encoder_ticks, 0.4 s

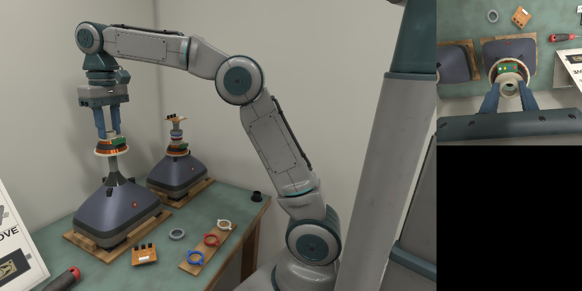R joints -25 24 11 59 -5 97 17, 515 278 1058, 0 0 -100, -30 95 0, 33. Torso joints 320. Camera -140 489 1247, 69 -64 -33, -67 -74 2
1763,2326,2170,2718,1996,3153,2239,33,320

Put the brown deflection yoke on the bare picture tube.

1765,2319,2169,2759,1997,3118,2242,23,320
